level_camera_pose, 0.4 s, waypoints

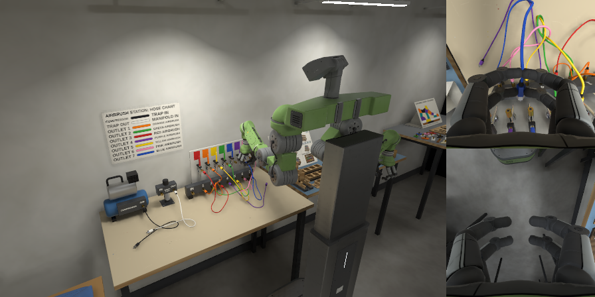R 916 788 1373, 0 100 0, -41 0 91, 25, tips 18 -21 131, 18 21 130, -18 21 131, -18 -21 131. L 137 766 1537, 0 100 -1, -93 0 -36, 0, tips 18 7 130, 18 -4 130, -18 -11 130, -18 13 130. Base. Camera 982, -1 39 92, 100 3 0
R729697593500600500459500591025t500500500i500500500m500500500r500500500 L534691634500600499407500464000t500500500i500500500m500500500r500500500 B500500500

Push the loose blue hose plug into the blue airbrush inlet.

Ri500501500r500499500 L525699642500600500412500452000t500484487i500524480m500526481r500473481
